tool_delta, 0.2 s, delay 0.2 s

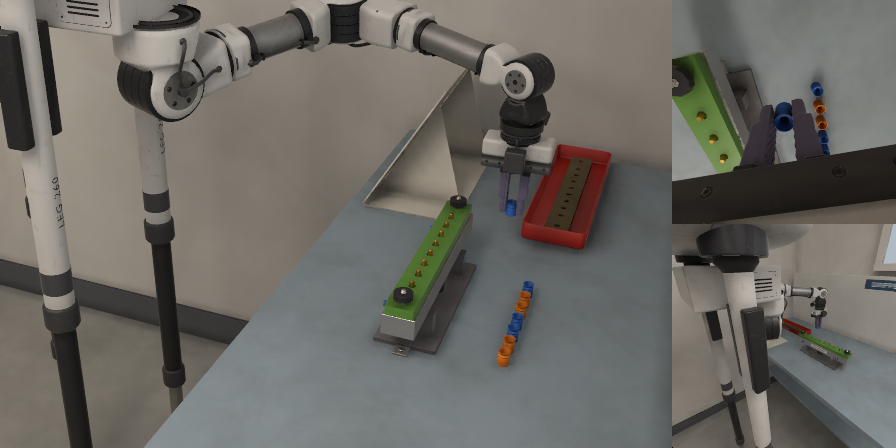R 312 651 1290, 2 100 0, 94 -1 -34, 17. Base. Camera 797, 1 47 88, 100 -3 0

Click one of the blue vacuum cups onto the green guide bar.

R502414494501500501483 B500500500
